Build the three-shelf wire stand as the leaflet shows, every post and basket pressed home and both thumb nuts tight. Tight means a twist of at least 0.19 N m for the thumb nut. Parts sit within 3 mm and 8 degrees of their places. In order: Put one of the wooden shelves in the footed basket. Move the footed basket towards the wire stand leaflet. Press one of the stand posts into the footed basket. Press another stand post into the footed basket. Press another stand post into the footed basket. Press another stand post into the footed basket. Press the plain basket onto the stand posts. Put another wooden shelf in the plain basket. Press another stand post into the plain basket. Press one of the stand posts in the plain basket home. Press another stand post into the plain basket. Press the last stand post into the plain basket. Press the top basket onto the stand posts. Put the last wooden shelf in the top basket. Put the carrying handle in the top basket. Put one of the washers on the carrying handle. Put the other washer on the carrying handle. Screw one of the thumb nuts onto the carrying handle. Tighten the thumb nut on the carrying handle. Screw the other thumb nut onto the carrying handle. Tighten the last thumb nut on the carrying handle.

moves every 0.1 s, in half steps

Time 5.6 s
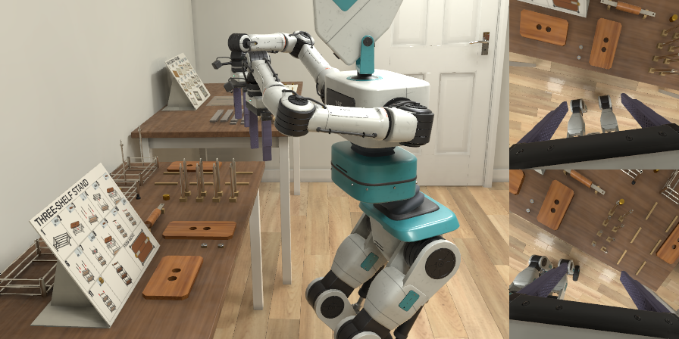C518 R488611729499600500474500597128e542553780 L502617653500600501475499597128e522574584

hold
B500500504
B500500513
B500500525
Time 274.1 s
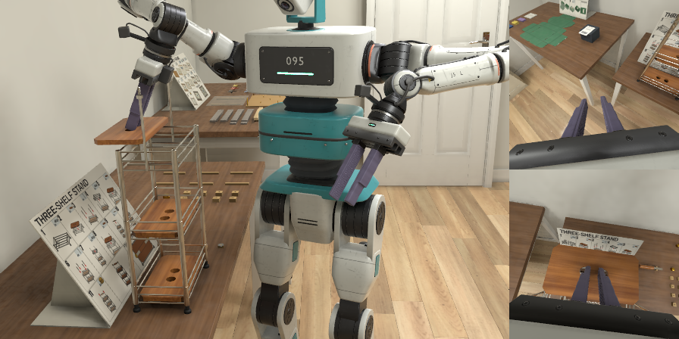C518 R426576576458591506512499599018e424504640 L541603517448577462441500581032e648543559

R510500499
R512500500
R512500500
R512500500
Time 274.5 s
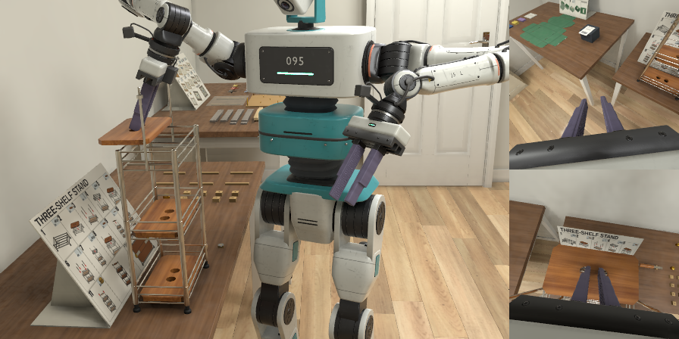C518 R429576576458591506512499599018e425503639 L541603517448577462441500581032e648543559

R510500499
R511500498
R513498499e499504494
R513498499
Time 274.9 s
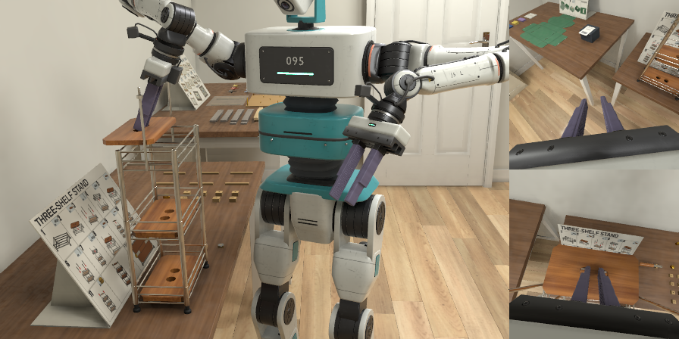C518 R431576576458591506512499599018e426503638 L541603517448577462441500581032e648543559

R510498499e496508495
R510500499
R510500499e494510494
R513500499
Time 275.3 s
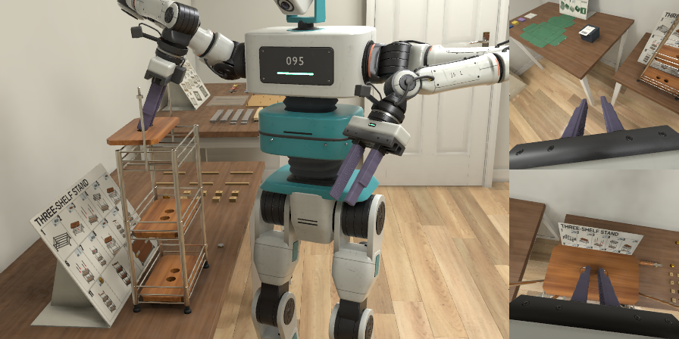C518 R434576575458591506512499599018e425505637 L541603517448577462441500581032e648543559

R513500499e495510492
R512500500
R510500499e494512494
R511500498
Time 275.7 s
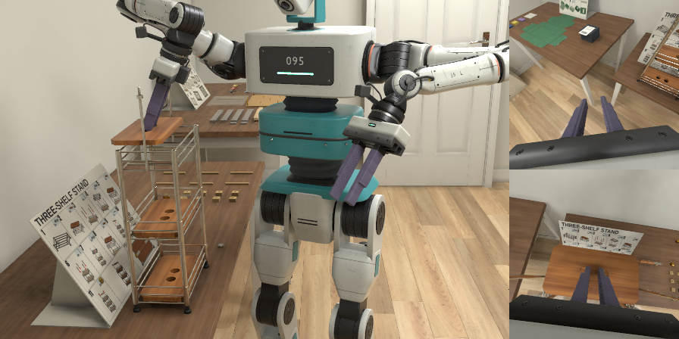C518 R436577575458591506512499599018e425507635 L541603517448577463441500581032e648543559

R511500498e494514491
R511498498
R510500499e494516491
R512500500
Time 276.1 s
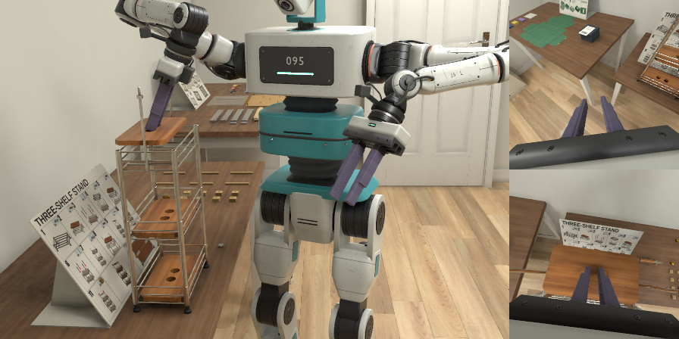C518 R438577575458591506512499599018e424510633 L541603517448577463441500581032e648543559

R512500500e492518490
R512498500e491522487
R510500499e493522488
R508500498e495520490
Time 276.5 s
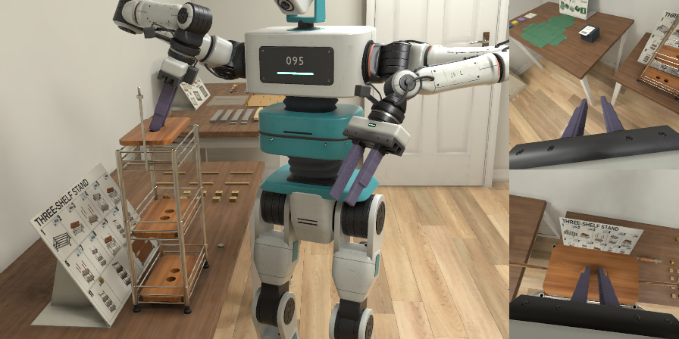C518 R441577575458591506512499599018e422514630 L541603517448577463441500581032e648543559

R508500498
Re496510495
hold
hold
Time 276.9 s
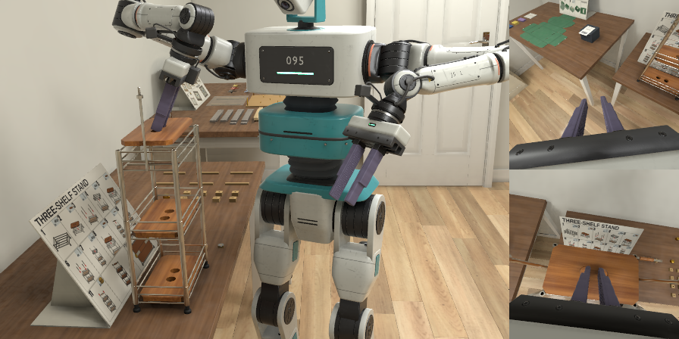C518 R441577575458591506512499599018e422516629 L541603517448577462441500581032e648543559

hold
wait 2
R501500498
R502502497e498512496
R502506497
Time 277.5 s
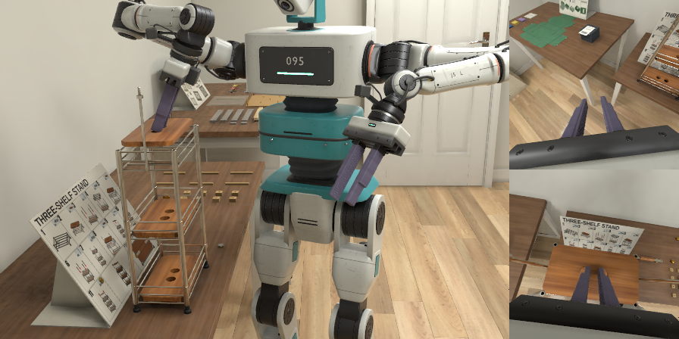C518 R442578574458591506512499599018e422517628 L541603517448577462441500581032e648543559

R501508498
R501508498
R500510500500498500500
R502510501
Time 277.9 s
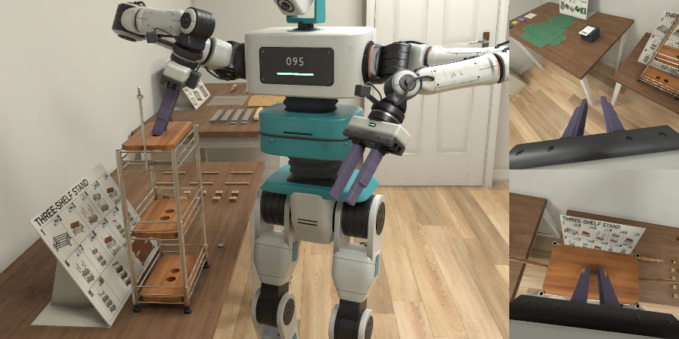C518 R442580574458591506511499599018e422518628 L541603517448577462441500581032e648543559

R502510501
R501510498
R501510498
R500510500
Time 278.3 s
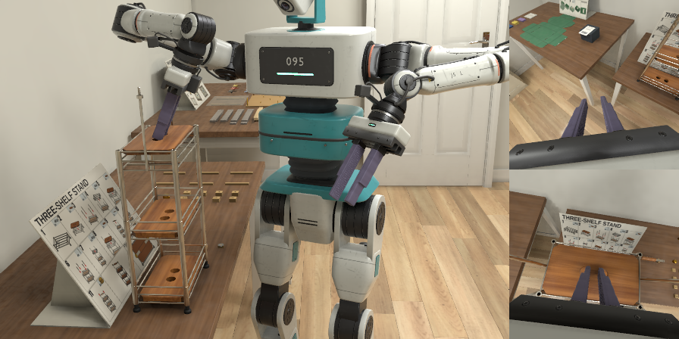C518 R442582574458591506511498599018e421519627 L541603517448577463441500581032e648543559

R500510500
R500510500
R500510500
R500512500
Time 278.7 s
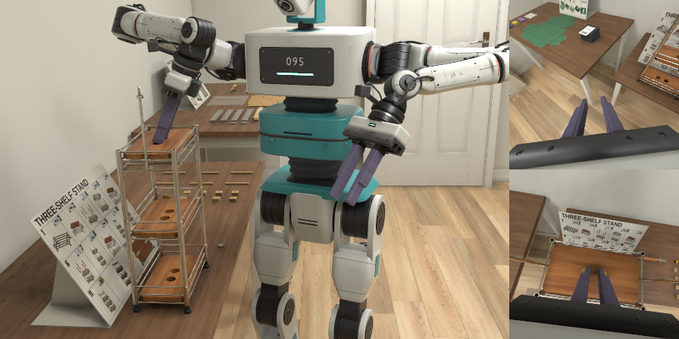C518 R442585574458591506511499599018e421520627 L541603517448577463441500581032e648543559

R500512500
R500512500
R500510500
R500508500
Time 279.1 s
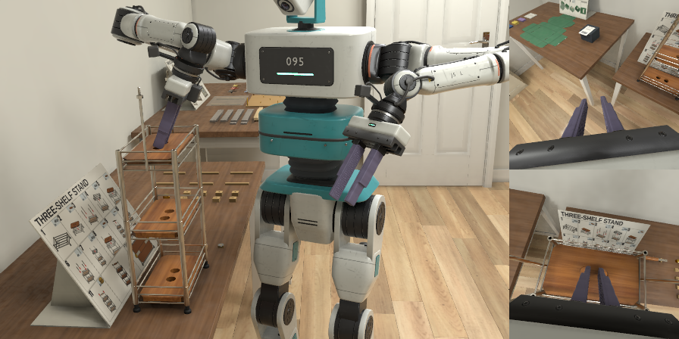C518 R442587574458591506511499599018e421521627 L541603517448577463441500581032e648543559

R500508500
R502508501
R502508501
R500506500
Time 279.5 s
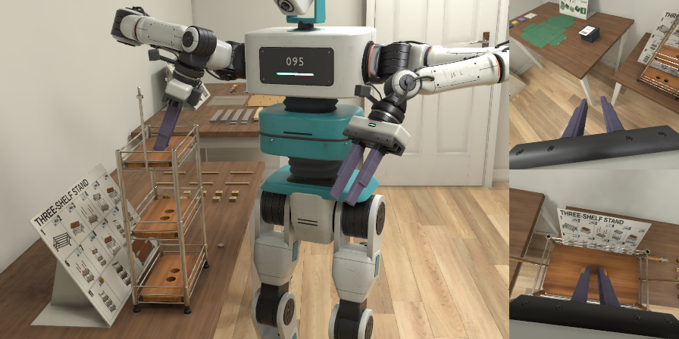C518 R442589574458591506511499599018e421522627 L541603517448577462441500581032e648543559

R500506500
R500504500
R500504500
R501504498
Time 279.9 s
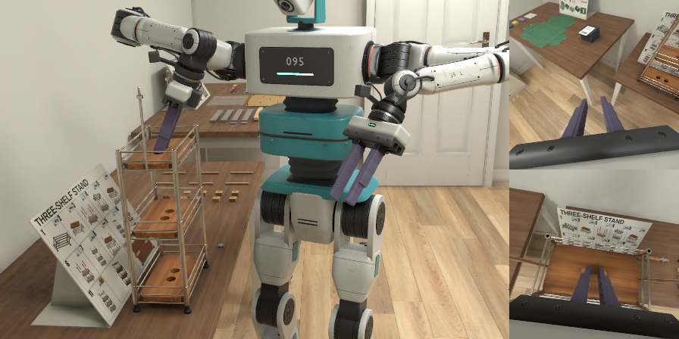C518 R442590574458591506511499599018e421522626 L541603517448577462441500581032e648543559

R503506499
R500500500
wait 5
R500500500500500500514
R501500498500500500512
hold
